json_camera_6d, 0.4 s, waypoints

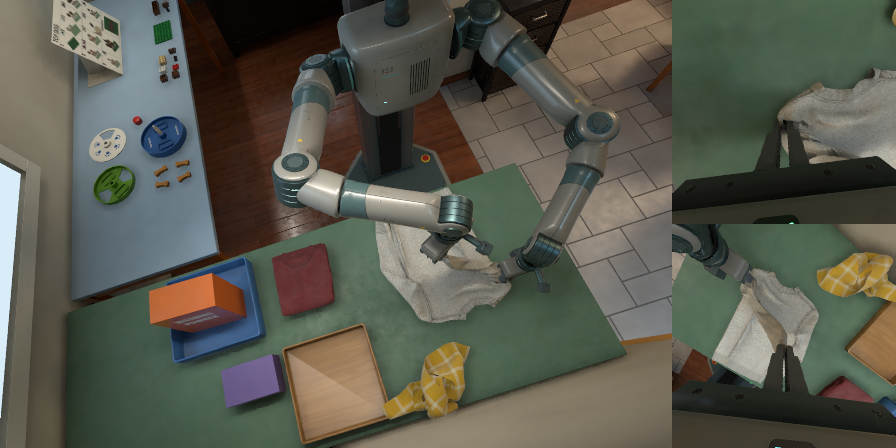R 278 80 981, 16 37 91, -72 68 -15, 5. L 543 172 1182, 6 41 91, -96 29 -7, 12. Base. Camera 1244, -16 -37 -91
{"right": {"position": [0.278, 0.080, 0.981], "rotation": [0.679, 0.631, -0.376, -0.717, 0.680, -0.153], "gripper": 0.005}, "left": {"position": [0.543, 0.172, 1.182], "rotation": [0.291, 0.866, -0.407, -0.955, 0.287, -0.071], "gripper": 0.012}, "base": [0.000, 0.000, 0.000]}

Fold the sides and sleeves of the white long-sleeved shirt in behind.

{"right": {"position": [0.277, 0.079, 0.981], "rotation": [0.679, 0.631, -0.376, -0.717, 0.680, -0.153], "gripper": 0.006}, "left": {"position": [0.540, 0.173, 1.185], "rotation": [0.291, 0.865, -0.408, -0.955, 0.288, -0.071], "gripper": 0.005}, "base": [0.000, 0.000, 0.000]}
